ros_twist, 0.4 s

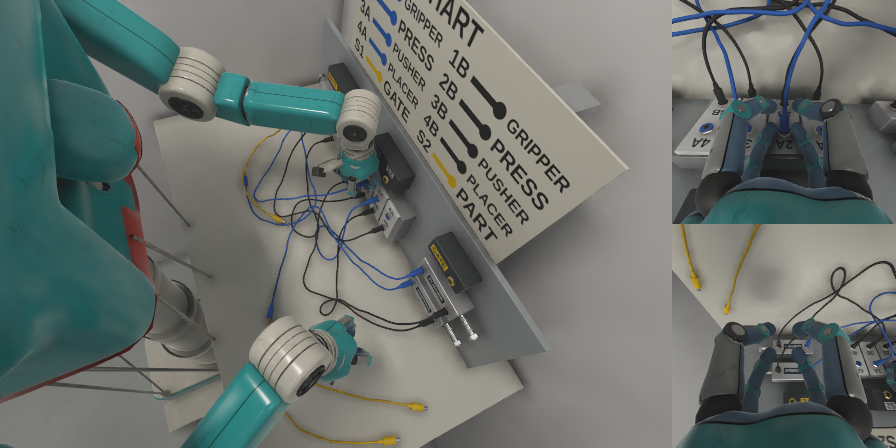R 334 -280 160, 44 1 -90, 63 71 31, 30, tips 0 -22 123, 22 0 123, 0 22 123, -22 0 123. L 512 33 131, 15 0 -99, -72 68 -11, 28, tips 0 21 123, 20 0 123, 0 -20 123, -20 0 123. Base. Camera 237 -331 764, 26 40 -88, 91 -40 9

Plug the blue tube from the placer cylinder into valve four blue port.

right_twist: {linear: {x: -0.001, y: 0.000, z: 0.000}, angular: {x: 0.00, y: 0.00, z: 0.00}}
right_gripper: {position: 0.030}
right_thumb: {thumb_x: 0.000, thumb_y: 0.000, thumb_z: 0.000}
right_index: {index_x: 0.000, index_y: 0.000, index_z: 0.000}
right_middle: {middle_x: 0.000, middle_y: 0.000, middle_z: 0.000}
right_ring: {ring_x: 0.000, ring_y: 0.000, ring_z: 0.000}
left_twist: {linear: {x: -0.040, y: 0.000, z: 0.068}, angular: {x: -0.08, y: -0.05, z: -0.11}}
left_gripper: {position: 0.033}
left_thumb: {thumb_x: 0.000, thumb_y: -0.006, thumb_z: -0.001}
left_index: {index_x: -0.008, index_y: 0.000, index_z: 0.000}
left_middle: {middle_x: 0.000, middle_y: 0.005, middle_z: 0.002}
left_ring: {ring_x: 0.004, ring_y: 0.000, ring_z: 0.002}
cmd_vel: {linear: {x: 0.000, y: 0.000}, angular: {z: 0.000}}
